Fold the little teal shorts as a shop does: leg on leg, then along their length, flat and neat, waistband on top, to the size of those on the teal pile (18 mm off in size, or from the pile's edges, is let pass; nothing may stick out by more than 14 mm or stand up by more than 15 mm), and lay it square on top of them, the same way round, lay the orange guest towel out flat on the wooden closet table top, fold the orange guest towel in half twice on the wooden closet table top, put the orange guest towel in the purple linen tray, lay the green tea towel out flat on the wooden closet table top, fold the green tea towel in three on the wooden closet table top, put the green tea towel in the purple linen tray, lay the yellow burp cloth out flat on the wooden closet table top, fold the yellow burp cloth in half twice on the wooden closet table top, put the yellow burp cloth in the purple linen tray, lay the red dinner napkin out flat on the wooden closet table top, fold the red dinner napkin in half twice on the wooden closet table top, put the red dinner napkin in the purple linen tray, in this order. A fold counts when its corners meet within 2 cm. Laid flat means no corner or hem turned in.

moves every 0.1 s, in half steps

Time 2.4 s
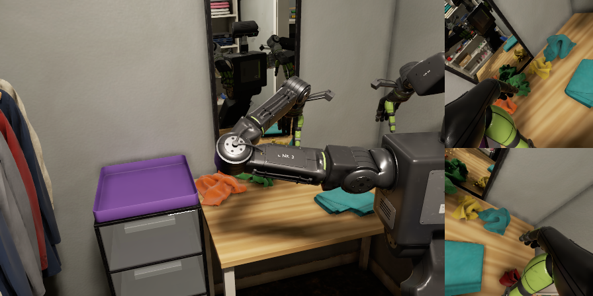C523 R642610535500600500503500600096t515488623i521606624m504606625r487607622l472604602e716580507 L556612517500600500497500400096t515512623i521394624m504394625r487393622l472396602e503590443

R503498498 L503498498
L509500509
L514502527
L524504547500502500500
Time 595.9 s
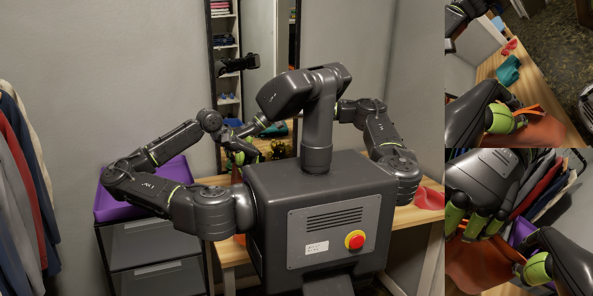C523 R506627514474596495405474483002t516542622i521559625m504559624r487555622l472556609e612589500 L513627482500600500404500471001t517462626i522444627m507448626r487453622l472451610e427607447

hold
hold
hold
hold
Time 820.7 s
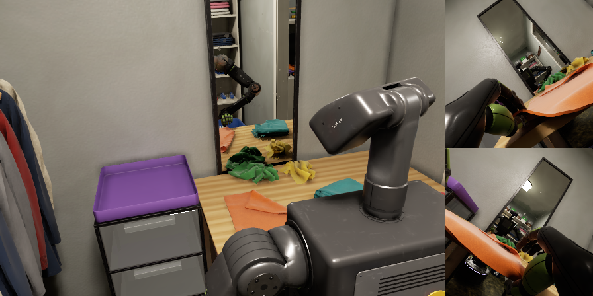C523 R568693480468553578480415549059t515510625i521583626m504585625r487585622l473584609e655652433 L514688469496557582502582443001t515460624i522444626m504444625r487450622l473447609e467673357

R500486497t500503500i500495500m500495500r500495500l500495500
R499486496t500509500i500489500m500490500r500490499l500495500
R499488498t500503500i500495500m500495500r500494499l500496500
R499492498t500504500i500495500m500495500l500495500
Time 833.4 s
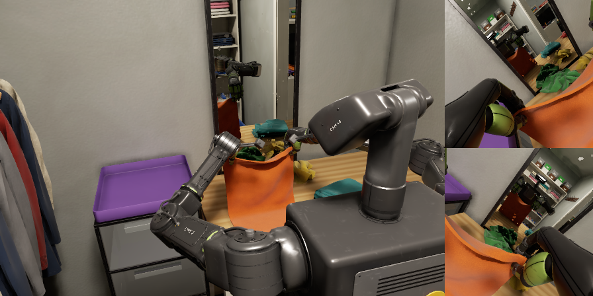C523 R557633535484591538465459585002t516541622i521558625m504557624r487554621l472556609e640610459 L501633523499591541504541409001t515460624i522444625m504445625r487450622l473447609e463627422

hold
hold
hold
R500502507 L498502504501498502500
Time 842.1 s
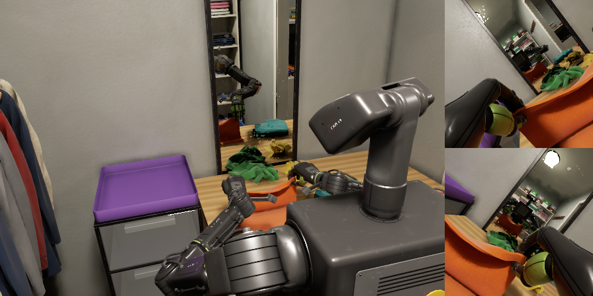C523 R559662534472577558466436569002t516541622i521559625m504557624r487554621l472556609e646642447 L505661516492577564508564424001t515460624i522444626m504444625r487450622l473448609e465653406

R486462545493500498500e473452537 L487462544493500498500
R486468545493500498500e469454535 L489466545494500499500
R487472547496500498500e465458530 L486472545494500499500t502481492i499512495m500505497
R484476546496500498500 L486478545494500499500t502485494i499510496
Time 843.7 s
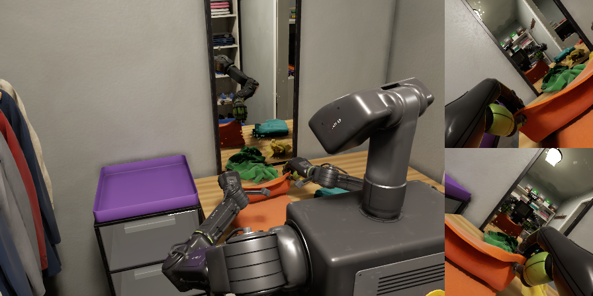C523 R557665544472577558466436569002t516541622i521559625m504557624r487554621l472556609e638642451 L502664526493576564508565424001t515459624i521443626m504444625r487450622l473448609e468652410

R508522470504500502500 L508524470
R508522470504500502500 L508522470504500499500
R508520470504500502500 L508518470506500501500
R506520468504500502500 L508518470506500501500
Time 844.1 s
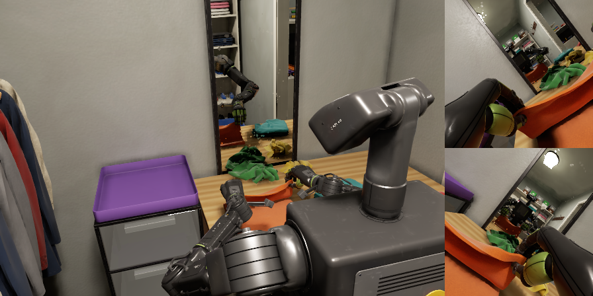C523 R558670538470574560467433567002t516541622i521559625m504557624r487554621l472556609e641649445 L504669520493574567508567426001t515459624i521443626m504444625r487450622l473448609e468658404

R509520469504500502500e512524476 L508518470
R509520469504500502500e512522476 L506520468503500500500
R508518467 L508518467503500500500e495514476
R507516465503500500500 L510516466503500500500
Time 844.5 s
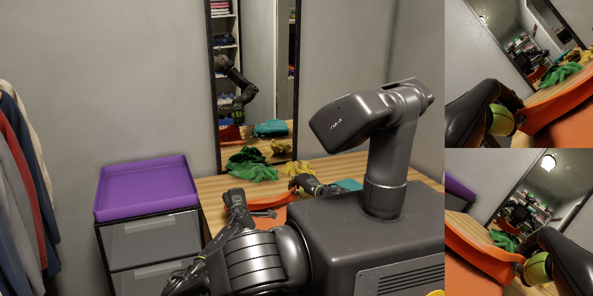C523 R560674532469573562468431565002t516541622i521559625m504557624r487554621l472556609e644654440 L505674513492572569508569428001t515459624i521443626m504444625r487450622l473448609e468662399

R510514466503500500500 L507514465503500500500
R512514466503500500500 L510514466
R511514467503500500500 L511514467503500500500
R509514469 L511514467
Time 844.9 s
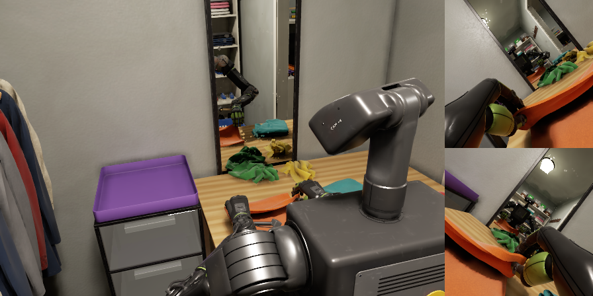C523 R562678525469571563468430564002t516541622i521559625m504557624r487554621l472556609e647658434 L507677506492571570508570429001t515459624i521443626m504444625r487450622l473448609e468665393

R509512471501500502500 L511512467
R509510471 L511510467502500499500
R508510470503500500500 L510510466503500500500e499508476
R509512471 L509512469e499506478
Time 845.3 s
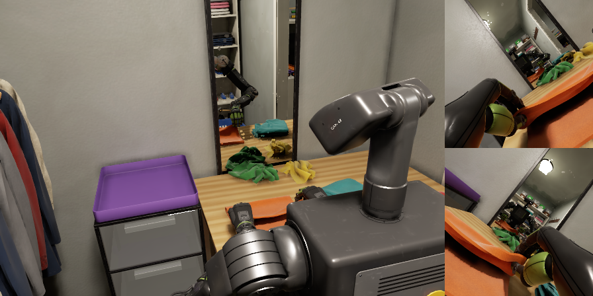C523 R564680519469570564469429563001t516542622i521559625m504557624r487554621l472556609e649662428 L510680499492570571508571430001t515459624i521443626m504444625r487450622l473448609e468668387

R507512475501500502500 L507512472e500508480
R507514482 L505516479e503510483
R502516486 L503514488502500499500e503508488
R500516490 L503516490e503506490
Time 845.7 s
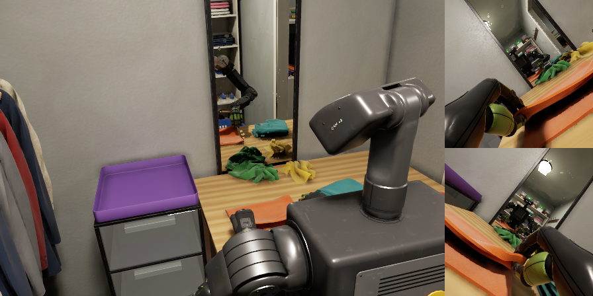C523 R566684515468570564469428563001t516542622i521559625m504557624r487554621l472556609e650664424 L511683495492570571508572431001t515459624i521443626m504444625r487450622l473448609e468670383

R501516492 L501518492
R501516492 L502520493
R501518494 L502520493
R500516497e495506494 L501516494
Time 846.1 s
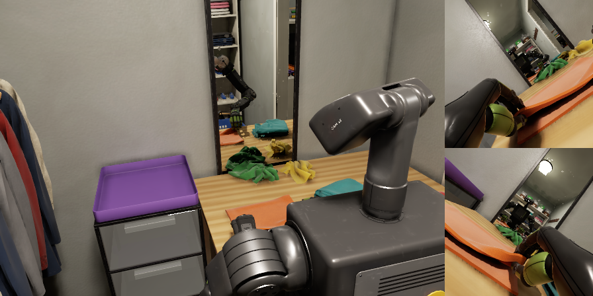C523 R566688513468570564469428563001t516542622i521559625m504557624r487554621l472556609e649666421 L511688494492570571508572431001t515459624i521443626m504444625r487450622l473448609e470671382

R500510497e496504498 L499510498
Re498502497 L500504500
hold
hold
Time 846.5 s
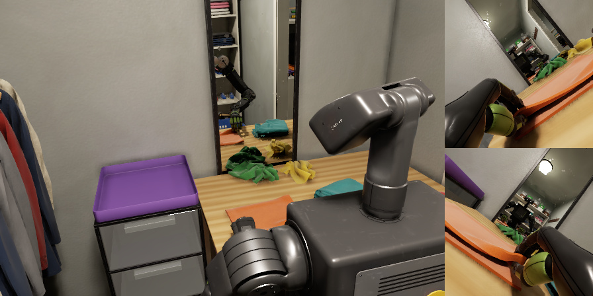C523 R566689513468570564469428563001t516542622i521559625m504557624r487554621l472556609e649667420 L511689494492570571508572431001t515459624i521443626m504444625r487450622l473448609e470671381

hold
R500496500
R500494500 L500494500i499511497
R498492501 L500492503t501489496i499508497m500503498r500499500l499498500
R497492502 L500492503t501500500i499501499m500498500r500493500l499493500
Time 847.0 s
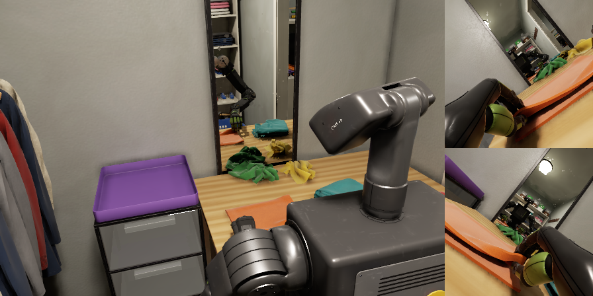C523 R566689514468570564469428563001t516542622i521559625m504557624r487554621l472556609e649667421 L511689495492570571508572431001t515460624i521443626m504444625r487449622l473447609e470671382

R497490502t500506498i499494498m500499500r500502500l500502500 L501492504t500506500i500497499m500495500r500489500
R497490502t499495501i500501500m500504501r500508500l500507500 L499492506t500509501i500496500m500495501r500490500l499491500
R498490504t499488502i500505500m500507501r500509500l499510500 L498492504t500513500i500491500m500493500r500492500l500492500
R496492505t499487502i500506500m500507500r500509500l500509500 L500492503t500508500i500494500r500495500l500492500
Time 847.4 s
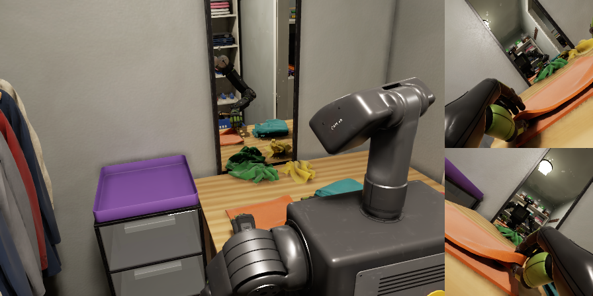C523 R565687515468570564469428563013t515534623i521562625m504562625r487561621l472564609e649666422 L511687496492570571508572431018t515470624i521437625m504437625r487437622l472437609e470671383

R496494505t500487501i500509500m500508500r500509500l500509500 L500492503t500507500i500493500m500493500r500492500l500491500
R497494502i500505500 L500492503l500493500
R500494500t500494500i500506500m500506500r500507500l500506500 Lt500505500i500494500m500494500r500493500l500493500
R500494497 L499494498
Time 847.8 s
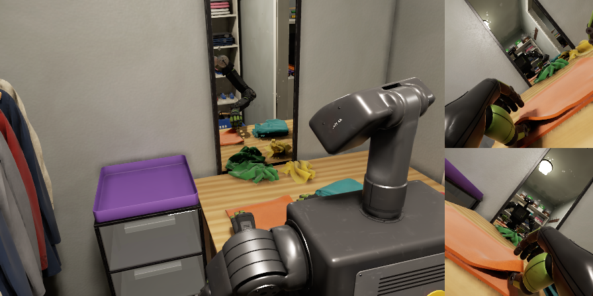C523 R565687516468570564469428563031t515524624i521570625m504570625r487570621l472572609e648665423 L511686497492570571508572431031t515476624i521430625m504430625r487429622l472427609e470671384

R502494493 L499494491
R505494486 L499494486
R509496481 L500498480
R509496479 L502498476
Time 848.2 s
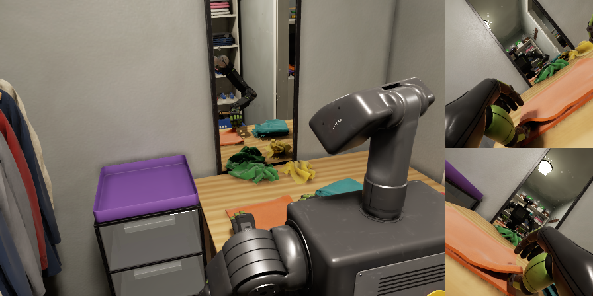C523 R566686513468570564469428563033t515523624i521571625m504571625r487572621l472573609e650665422 L511686494492570571508572431034t515477624i521428625m504429625r487428622l472426609e469671382

R511498477e516498488 L503498473
R511496477e518498487 L503496473
R511498477e517498485 L502498476
R511498477e515498487 L503496478
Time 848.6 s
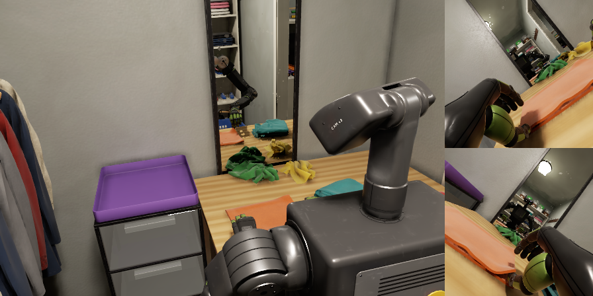C523 R568686508468570564469428563033t515523624i521571625m504571625r487572621l472573609e654665419 L512686488492569571508572431034t515477624i521428625m504429625r487428622l472426609e468671378

R509494481e513498491 L503494480
R507492485e511498495 L503492483
R503484488e512492499 L501486487
R503476490e512488503 L501476487
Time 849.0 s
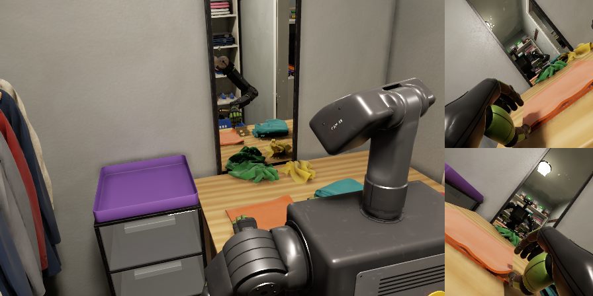C523 R570683506468570564469428563033t515523624i521571625m504571625r487572621l472573609e656664418 L512684485492570571508572431034t515477624i521428625m504429625r487428622l472426609e467671376

R502466493e514484509 L500466490
R501464492t500499500l500501500e514482512 L501462494t500501500
R502462493e515480514 L500462497498502501500
R502464496499498498500t500495500i500504500m500504500r500504500l500505500 L500466497497504502500t500505500i500496500m500496500r500496500l500496500
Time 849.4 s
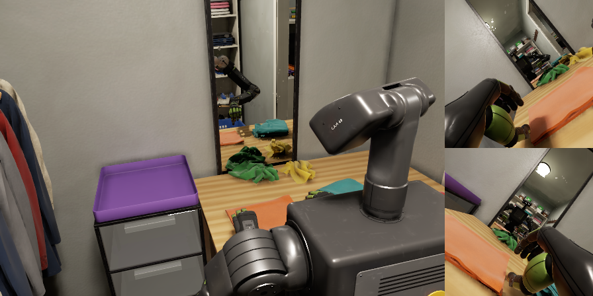C523 R570676505468570564469429563036t515521624i521572625m504572625r487573621l472575609e660659421 L512676484493570571506571430036t515479624i521428625m504428625r487427622l472425609e464669378

R502470496491494494500 L499470498488512501500
R503472498483490490500t500494500i500506500m500506500r500506500l500506500 L497472502481520501500t500506500i500494500m500494500r500494500l500494500
R506474498481490487500t500495500i500505500m500505500r500505500l500505500 L495474504477522502500t500505500i500495500m500495500r500495500l500495500
R505476496479490485500t500494500i500506500m500506500r500505500l500505500 L495476506475524503500t500505500i500495500m500495500r500495500l500495500
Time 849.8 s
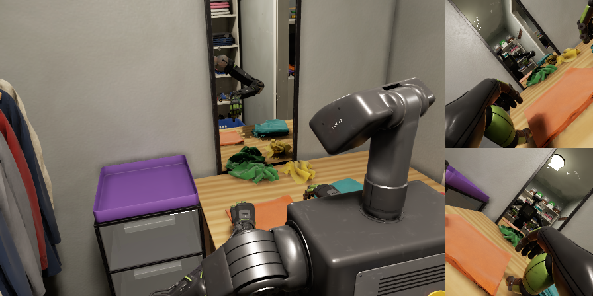C523 R571672504470579553460439568048t515515624i521578625m504578625r487579621l472582609e664650427 L512671485500579561496561421048t514485624i521422625m504422625r487421622l472419609e457661382

R505478496478488487500t500494500i500506500m500506500r500506500l500504500 L495476506475524503500t501506500i500494500m500494500r500494500l500494500
R505478496479488488500t500495500m500505500l500504500 L494476509477524502500e456428537
R506480498479490488500t500494500i500506500m500506500r500507500l501503500 L494480512476524501500t500507500i500494500m500493500r500494500l500494500
R506482498479490488500l500504500 L492482513476522501500l500497500
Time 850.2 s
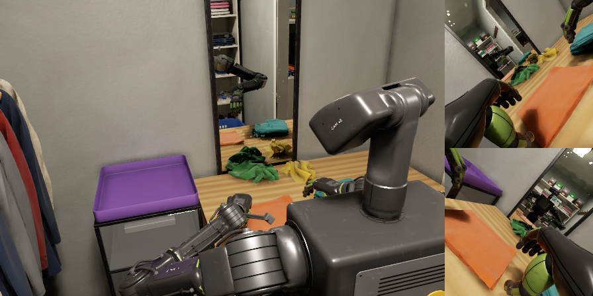C523 R572668503475589538449455573062t514509624i521585625m504585625r487586621l473587609e667638435 L511668487508589545480545413062t515491624i521415625m504415625r487414622l472411609e448647390

R504486499483490490500t501495500i500505500m500505500r500505500l500505499 L495486511480520500500t500506500i500495500m500495500r500495500l500496499
R503490498488494494500 L498488507486514501500
R502494496495496496500 L497492502493508500500
R500496497499498498500 L499496498
